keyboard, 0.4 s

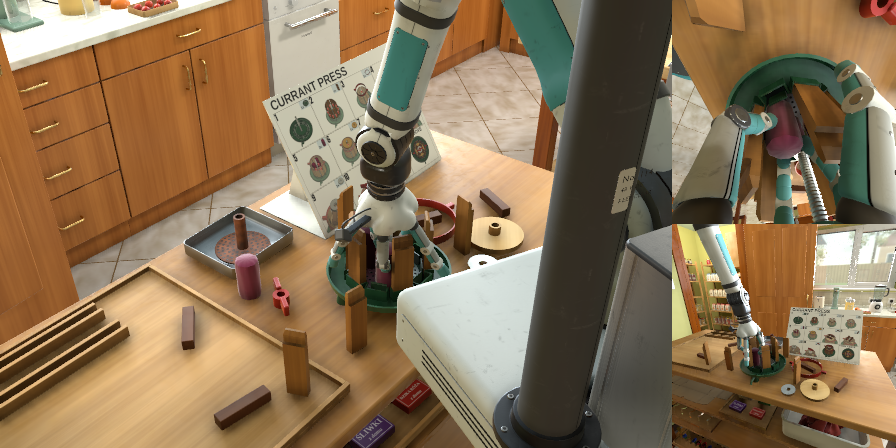R 67 740 1001, 4 98 19, 19 -19 96, 36, tips 0 -27 146, 89 -29 145, 15 21 146, -15 21 146, -98 -32 141. Base. Camera 847, -2 56 83, 100 3 0

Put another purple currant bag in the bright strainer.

> r2 w1 z2 thumb 0 -10 4 middle 5 7 3 ring -7 8 3
